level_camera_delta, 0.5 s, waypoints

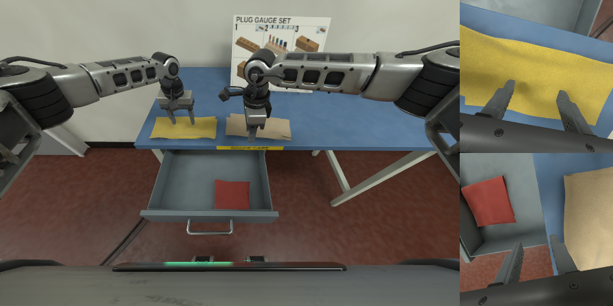R 68 374 346, 0 100 -1, -2 1 100, 40. L -185 420 458, 0 100 0, -100 0 1, 64. Base. Head 0 54. Camera 1320, 0 81 58, 100 0 0

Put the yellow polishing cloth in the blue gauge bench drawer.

R521499551500441500500 L500507500 E499500
